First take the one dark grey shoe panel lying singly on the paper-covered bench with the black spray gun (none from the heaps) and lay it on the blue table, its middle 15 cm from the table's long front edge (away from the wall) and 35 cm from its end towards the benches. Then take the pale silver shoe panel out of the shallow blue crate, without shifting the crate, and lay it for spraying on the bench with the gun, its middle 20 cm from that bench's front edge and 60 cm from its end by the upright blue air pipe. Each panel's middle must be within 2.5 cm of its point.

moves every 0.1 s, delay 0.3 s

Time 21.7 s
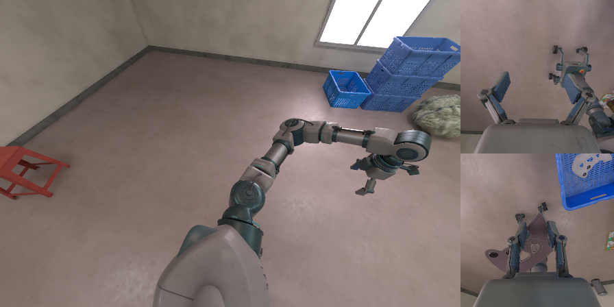C555 R587655155499600499441499419039e525609105 L618637312499600500473500404096e560615356 E605555

hold
hold
hold
E493500
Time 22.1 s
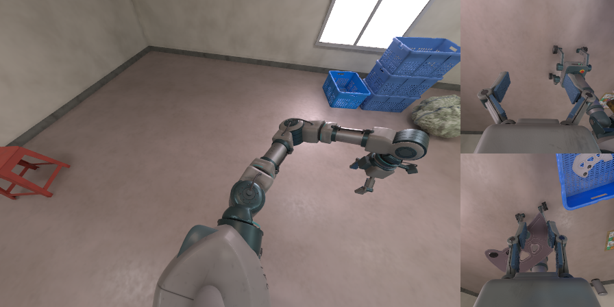C555 R587654156499600499441499419039e526609106 L618638313499600500474500404096e559615357 E605555

E477500
E455499
E431498
E406497
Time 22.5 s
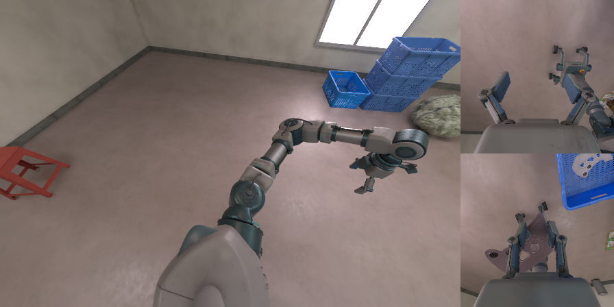C555 R587654156499600499441499419039e526609106 L618638313499600500474500404096e559615357 E605555

E384496
E363495
E347495
E334495
